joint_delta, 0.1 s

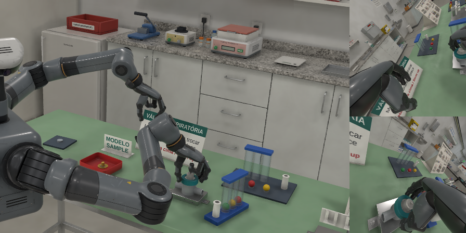R joints 58 51 -53 108 40 -96 84, 633 -159 77, 0 0 -100, 90 -44 0, 58, tips 10 9 123, 27 83 125, 6 85 125, -14 43 57. L joints 86 61 -60 84 -98 71 -154, 637 99 205, 0 0 -100, -95 30 0, 46, tips 16 -16 123, 26 -78 125, 6 -78 124, -13 -40 67. Torso joints 530. Base. Camera -356 -1313 859, 58 74 -35, 80 -60 7

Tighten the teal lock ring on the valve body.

R525509508505527484496526t505486501i502518500m500516500r500498507 L499501500502500499501500t500501500i500500500m500500500r500500499 T501 B500500500
